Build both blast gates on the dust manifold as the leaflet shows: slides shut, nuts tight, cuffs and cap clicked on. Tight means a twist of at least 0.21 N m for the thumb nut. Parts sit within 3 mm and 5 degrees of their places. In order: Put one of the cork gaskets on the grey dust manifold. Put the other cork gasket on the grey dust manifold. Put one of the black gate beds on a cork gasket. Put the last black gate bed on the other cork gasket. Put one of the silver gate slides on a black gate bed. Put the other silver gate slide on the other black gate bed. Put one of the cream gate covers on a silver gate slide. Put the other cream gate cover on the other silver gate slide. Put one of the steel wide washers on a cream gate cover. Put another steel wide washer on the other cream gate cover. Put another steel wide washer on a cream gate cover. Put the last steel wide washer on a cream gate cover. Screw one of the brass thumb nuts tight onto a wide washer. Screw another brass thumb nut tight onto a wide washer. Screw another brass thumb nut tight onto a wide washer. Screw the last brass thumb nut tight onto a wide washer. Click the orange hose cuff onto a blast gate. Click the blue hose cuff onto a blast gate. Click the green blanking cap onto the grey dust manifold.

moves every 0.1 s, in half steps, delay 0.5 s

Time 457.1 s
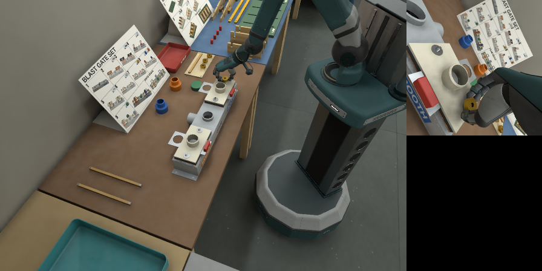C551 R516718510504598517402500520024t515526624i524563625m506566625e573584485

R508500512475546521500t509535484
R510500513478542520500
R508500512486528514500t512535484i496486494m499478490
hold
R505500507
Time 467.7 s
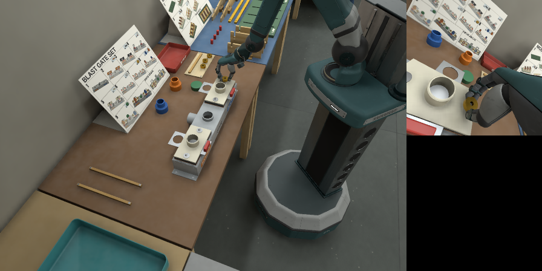C551 R516718511494600492418500557019t508529623i526561625m508565625e574584487

Rt504488500i500513499m500511499
Rt506491501i499514500m497510500
Rt506495501i498509500m497504500
Rt504500500i498502500m497499500
Rt502501500i498498500
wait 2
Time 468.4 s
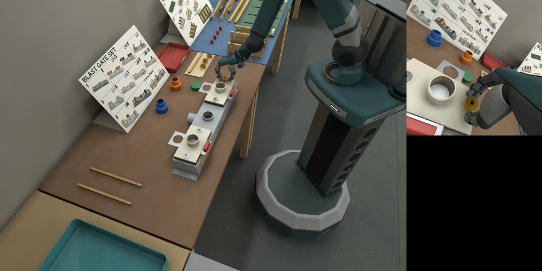C551 R516718511495600492418500557038t509520623i526571625m510574625e573584487

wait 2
R500488513
R500480531503502500500
R496496564505506497500
R487520593507508495500
R463530613507506495500
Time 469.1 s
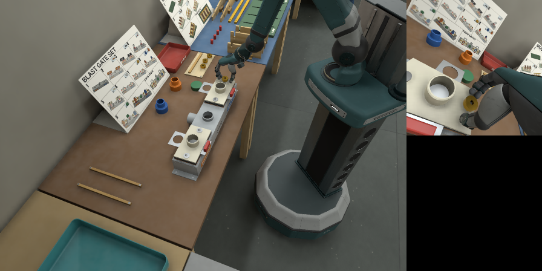C551 R516718511494599492418500557042t514518624i524575625m507576625e573584487

R441528618507504495500
R425524615505502497500
R419520610504502498500
R421522601504500498500
R430524587
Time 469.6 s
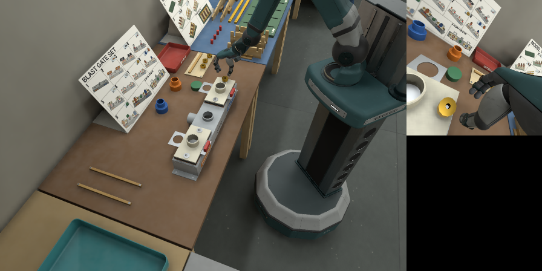C551 R512720529497600496421500561042t515518624i523575625m506576625e572589494

R450526563504500501500
R472526537
R487516515
hold
hold
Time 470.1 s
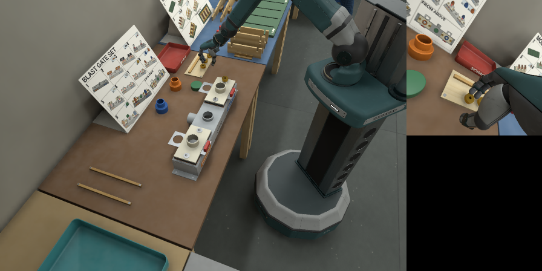C551 R493726556501600499421501562042t515518624i523575625m506576625e563606507

hold
R502516501
R502534504
R502540504
R502536501
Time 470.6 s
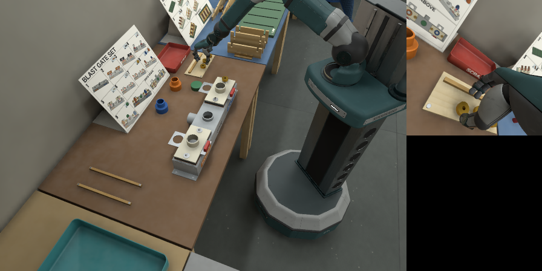C551 R489730561500600500421500562042t515518624i523575625m506576625e561612509

R501522498
R500508500500500500500
hold
hold
Rt501504500i500496500m500495500
